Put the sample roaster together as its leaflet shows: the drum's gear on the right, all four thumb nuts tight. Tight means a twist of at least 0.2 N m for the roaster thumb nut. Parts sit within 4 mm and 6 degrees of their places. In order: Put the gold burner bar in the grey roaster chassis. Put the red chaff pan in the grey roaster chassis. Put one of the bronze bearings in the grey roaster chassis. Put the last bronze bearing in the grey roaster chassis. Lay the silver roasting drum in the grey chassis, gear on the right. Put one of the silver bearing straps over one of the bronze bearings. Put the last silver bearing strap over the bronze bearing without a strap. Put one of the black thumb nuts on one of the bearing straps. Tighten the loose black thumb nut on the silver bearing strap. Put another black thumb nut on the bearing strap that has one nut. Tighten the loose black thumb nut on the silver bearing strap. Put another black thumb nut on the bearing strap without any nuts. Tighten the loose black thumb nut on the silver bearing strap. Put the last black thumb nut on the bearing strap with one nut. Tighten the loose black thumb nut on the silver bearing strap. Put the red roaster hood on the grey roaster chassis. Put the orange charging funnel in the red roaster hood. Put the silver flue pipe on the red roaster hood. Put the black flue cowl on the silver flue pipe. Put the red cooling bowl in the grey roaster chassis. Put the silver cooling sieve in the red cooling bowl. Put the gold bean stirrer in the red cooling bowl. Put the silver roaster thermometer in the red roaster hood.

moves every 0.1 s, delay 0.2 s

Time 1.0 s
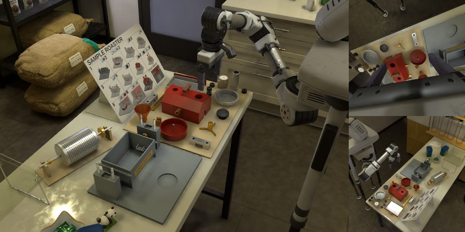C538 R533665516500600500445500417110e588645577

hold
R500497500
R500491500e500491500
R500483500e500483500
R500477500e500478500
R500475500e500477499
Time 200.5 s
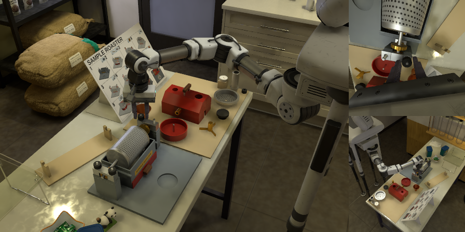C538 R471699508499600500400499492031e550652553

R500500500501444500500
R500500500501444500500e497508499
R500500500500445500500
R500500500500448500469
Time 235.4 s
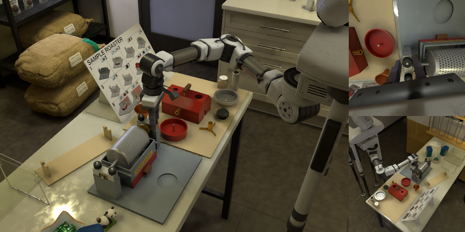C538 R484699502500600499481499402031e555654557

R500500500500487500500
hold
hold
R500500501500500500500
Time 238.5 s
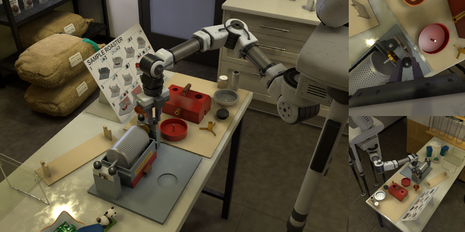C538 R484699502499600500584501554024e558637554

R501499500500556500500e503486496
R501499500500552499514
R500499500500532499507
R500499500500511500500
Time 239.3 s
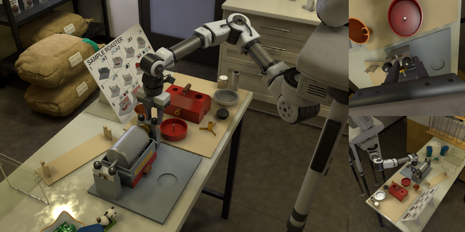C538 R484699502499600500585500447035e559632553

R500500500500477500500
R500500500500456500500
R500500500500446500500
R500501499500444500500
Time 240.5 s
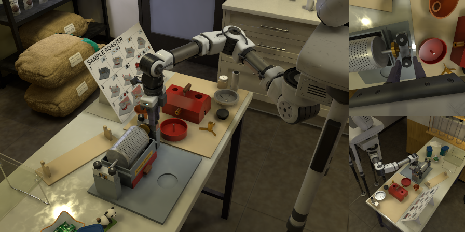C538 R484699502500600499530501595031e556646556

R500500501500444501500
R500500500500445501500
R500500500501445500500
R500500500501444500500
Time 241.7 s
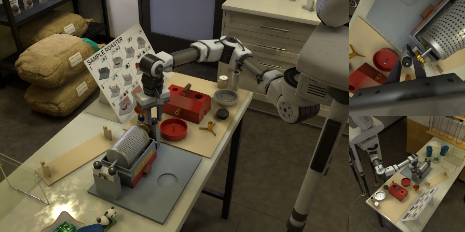C538 R484699502500600500420499440031e555655557

R500501500500445500500
R500500500501448500469
R499499500501467500500
R500500500500487500500
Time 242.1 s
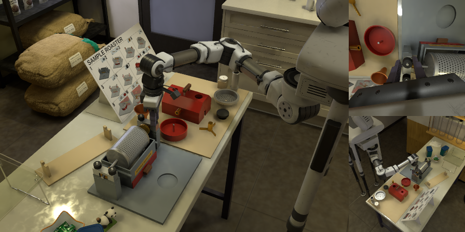C538 R484700502500600499492499400031e554658557

R500500500
hold
R500500500500500500500
hold
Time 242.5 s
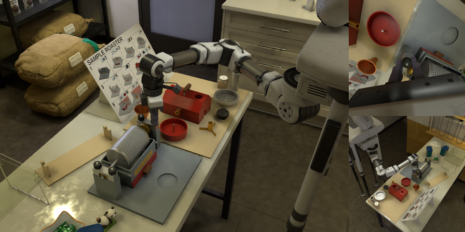C538 R484699501500600499522499403024e554658557

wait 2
R500500500500523500500
R500500500500547500500
R500499500500555500500
R500499500500556500500
R500499501500556500500
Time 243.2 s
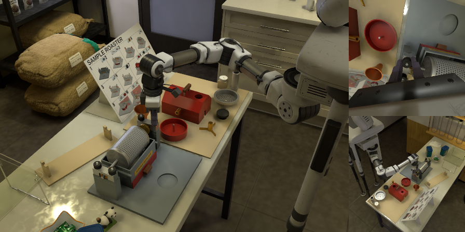C538 R484699501500600499488499401024e554657557

R500499501500556500500
R500499501500556500500
R500500501499556499500
R500499501499556499500
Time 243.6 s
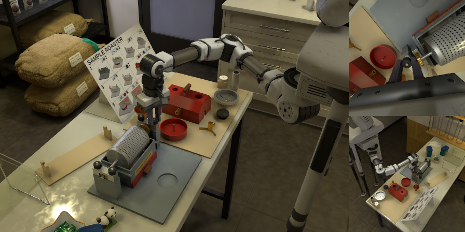C538 R484699501499600500418499443024e555653557

R500499501500556500500e503491500
R500499501500556500500
R500500501500556499500
R501500501500556499500
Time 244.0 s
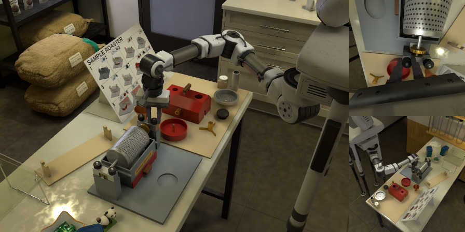C538 R484700501499600499403500524024e556649557

R500500501500556499500
R501500501500556499500
R501500501499556499500
R501500501499556499500
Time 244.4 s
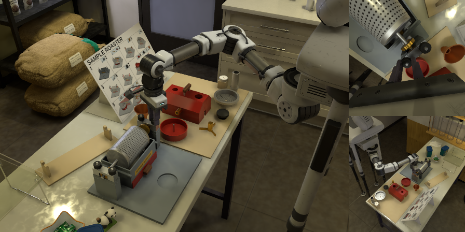C538 R484700501499600500453500589024e557644556

R501499501499556499500e502489497
R501499501500555499500
R501499501500556499500e500502501
R501499500500556500500
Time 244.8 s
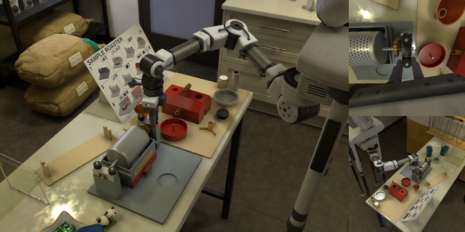C538 R484700502499600500535501593024e558638554

R501499500500556500500e501496499
R500499500500556499500e500503501
R500499500499556499500
R500499500499556500500
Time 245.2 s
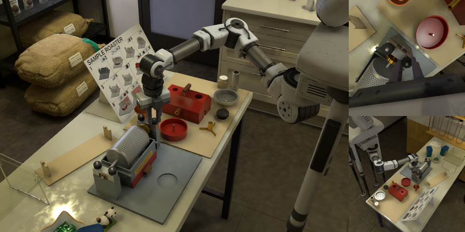C538 R484700502499600500593501536024e558637554

R500499500500552500515
R500499500500532500507
R500499500500511500500
hold
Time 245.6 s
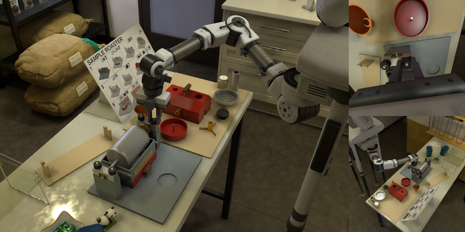C538 R484700502499600500590500455024e559633553

hold
hold
R500500500500496500500
R500500500500477500500e498511504
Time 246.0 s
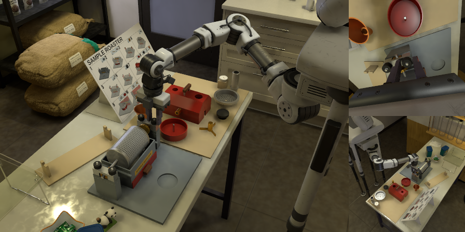C538 R484699502499600500585500447031e559632552

R500500500500456500500
R500500500500446500500
R500500500500444500500
R500500500500444500500
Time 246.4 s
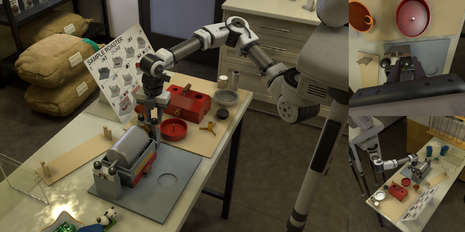C538 R484699502499600499598500478031e558636554

R500501500500445501500
R500500500501445501500
R500500500501444500500
R500500500500444500500
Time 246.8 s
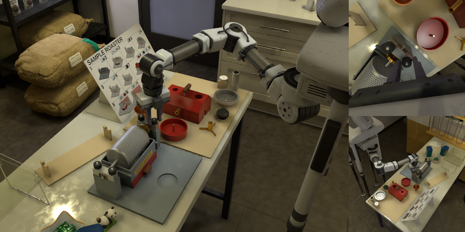C538 R484699502500600499581501559031e557642556

R500501500500445500500
R501501500500445501500e499514503
R500500500500444501500
R500500501500444500500
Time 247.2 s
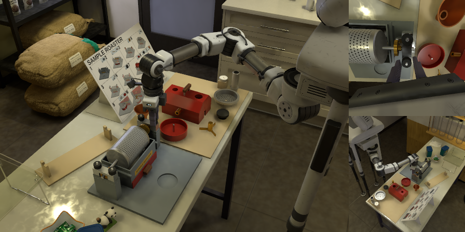C538 R484699502500600500510500599031e556647556

R499500500500444500500
R500500500500445500500
R501501500500445500500
R500500499500444501500
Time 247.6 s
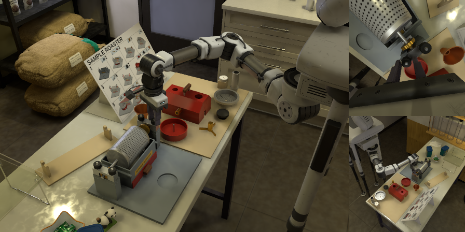C538 R484699502500600499432500574031e555652557

R500500499500444501500
R500500500501444500500
R500500500501445500500e500499500
R500500500500445500500e501495500
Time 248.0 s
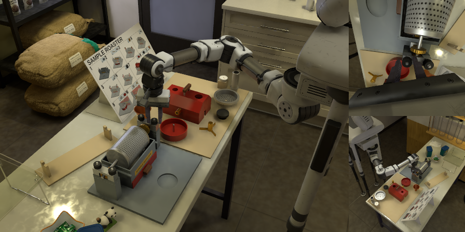C538 R484700502499600499400499499031e555655557

R500500500500444500500
R500500500500444500500
R500501500500445500500
R500500500500445500500
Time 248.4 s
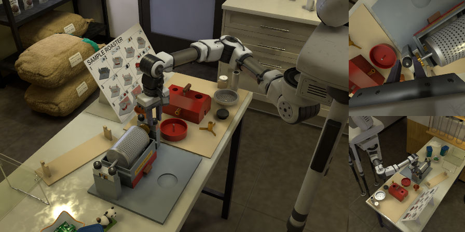C538 R484700502500600500435500424031e554655557

R500500500500448501469
R500500500500466501500
R500500500500487500500
R500500500500497500500
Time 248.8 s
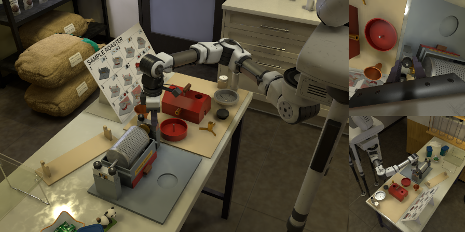C538 R484700502500600499510499401031e554658557

R500500500
hold
hold
hold
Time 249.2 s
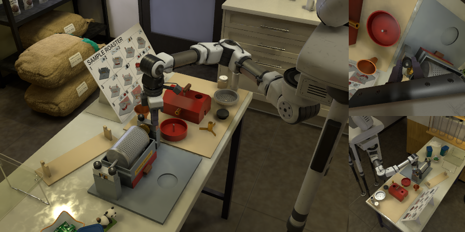C538 R484700501499600499523499403024e554659557

hold
R500500500500524499500
R500500500500547499500
R500500500500555500500
R500500501500556500500
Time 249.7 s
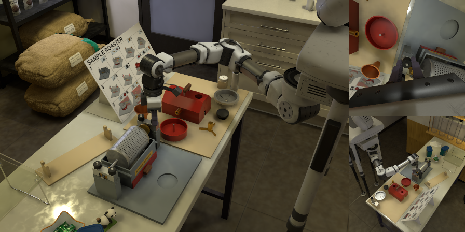C538 R484700501500600499498499400024e554658557

R500500501500556500500
R500500501500556499500
R500500501500556499500
R500500501500556500500
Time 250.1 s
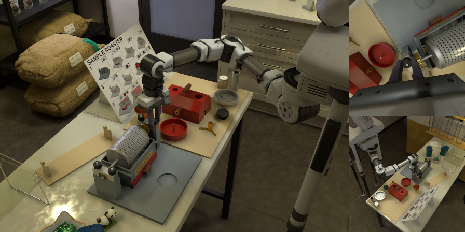C538 R484700501499600500424499435024e555654557

R500500502500556500500
R500500502500556500500e502494500
R500500501500556499500
R500500501500556499500
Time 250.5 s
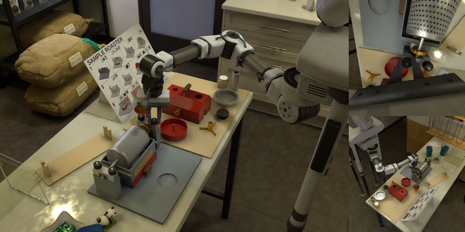C538 R484700501499600499401499514024e555650557

R500500501500556500500
R500500502500556500500
R501500502499555499500
R501500501499556499500
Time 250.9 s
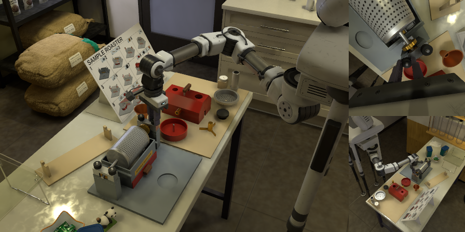C538 R484700501499600500445500583024e556646556

R501500501500556499500
R501500501500556499500
R501499501500556499500
R501499500500556500500e501499500
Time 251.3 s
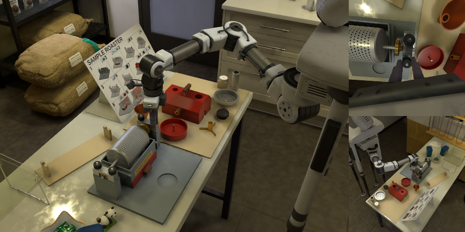C538 R484700502500600500525501597024e557640555

R501499500500556500500e500505502
R501499500499556499500
R501499500499556499500e500500500
R500499500500555500500e500500500
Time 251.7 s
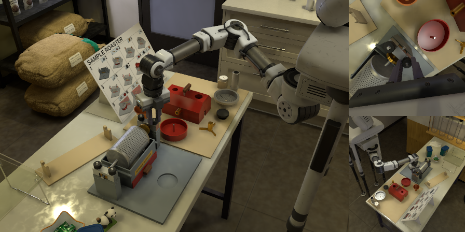C538 R484700502499600500589501545024e558638554

R500499500500555499500
R500499500500552499515
R500499500500533500507
R500499500500512500500
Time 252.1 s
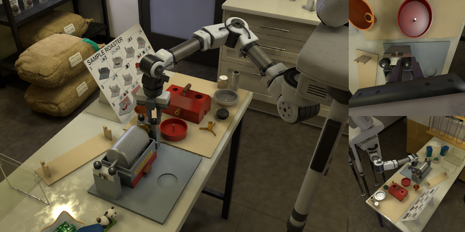C538 R484700502500600499593500464024e558636554

hold
hold
hold
R500500500500496500500
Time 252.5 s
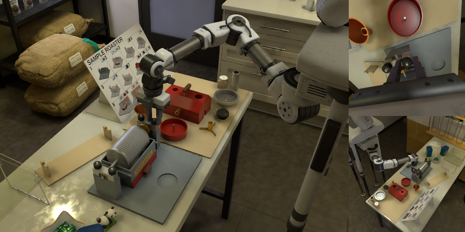C538 R484700502499600500584500446031e558633553

R500500500500475500500
R500501500500454500500e497516505
R500501500500445500500
R500501500500443500500
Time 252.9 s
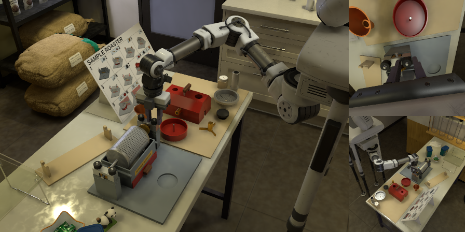C538 R484700502500600499595500470031e558634553

R500500500500442501500
R500500500500442501500
R500500501501442500500
R500500500501442500500
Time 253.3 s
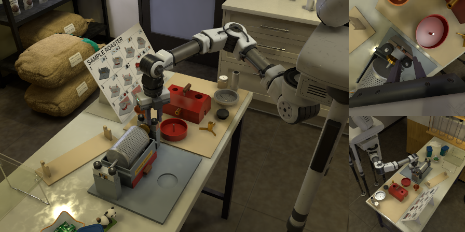C538 R484700502499600499585501553031e557642555

R500500500500443500500e498515503
R500500500500443500500
R500500500500442501500
R500500499500442501500
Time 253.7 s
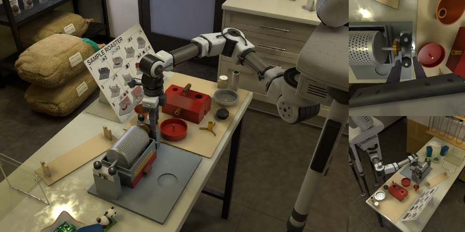C538 R484700502500600499514501599031e556647556

R500501500500443500500
R500500500500443500500
R500500500500442500500
R500500499500442501500
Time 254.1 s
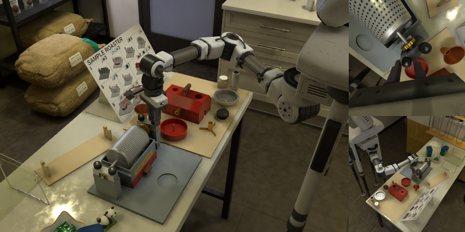C538 R484700502500600499433500575031e555652557

R500500500500442501500
R500500500501446500469
R499500500501467500500e497507499
R499500500500489500500
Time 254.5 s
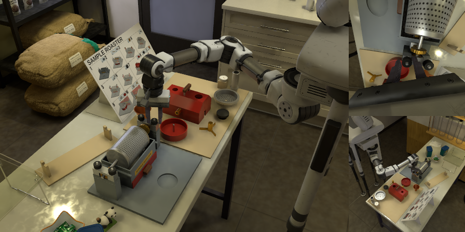C538 R484700502499600499400499497031e555655557

R500501500
hold
hold
R500500500500504500500
R500501500500524500500
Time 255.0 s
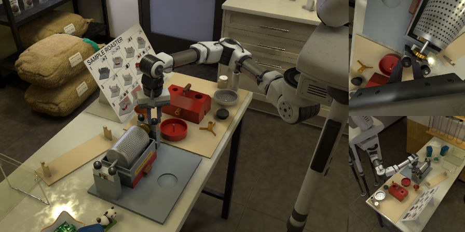C538 R484700502500600500402500478024e554657557

R500501500500547500500
R500501500500557500500
R500501500499558500500
R500501500499558500500
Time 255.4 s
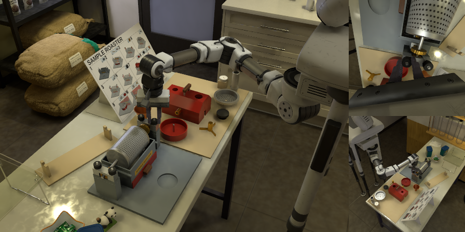C538 R484700502500600500401500514024e554656557

R499501500500559499500
R499500501500559499500
R499500501499559500500e502494500
R499500501499559500500
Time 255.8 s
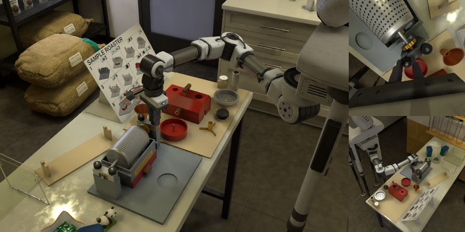C538 R484700502500600500448500585024e555651557

R499500501500558500500
R499500501500558500500
R499500501500559500500
R499500501500559500500
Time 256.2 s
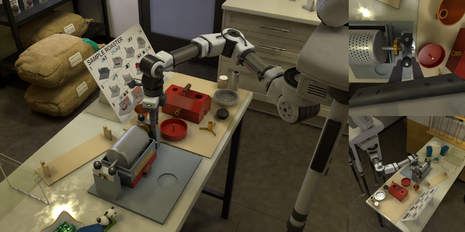C538 R484700501500600500533500594024e556647556

R499500501500557500500
R500500502499546500500
R500500502499534500500
R500500502500528500500e501496499
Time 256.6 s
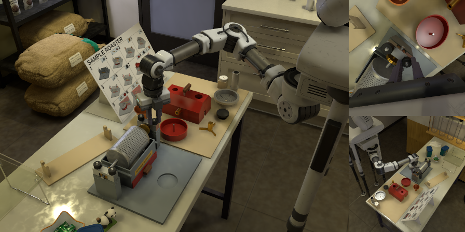C538 R484700501500600500594500535024e557641555

R500500501500526500500
R500500500500516500500
R500500500500506500500
hold
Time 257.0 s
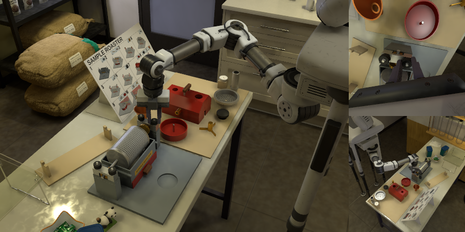C538 R484700502499600499600501491024e558638555

hold
R499500500500510500500
R499500500500520500500
R499500499500523500500
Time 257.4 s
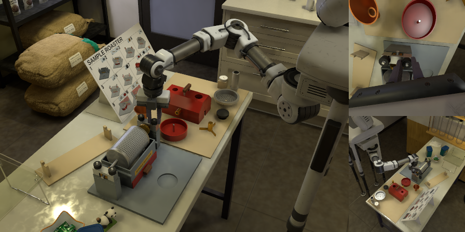C538 R484700502499600499599500486023e558638555

R499500499500522500500
R499500500500515500500
hold
hold
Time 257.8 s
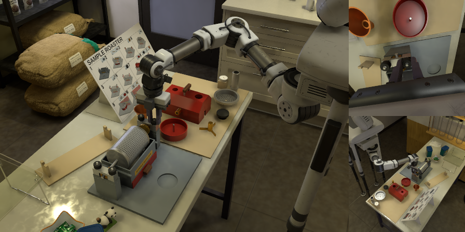C538 R484700502500600500590500457022e558635554

R499500500500502500515
R499500500500502500511
hold
hold
hold
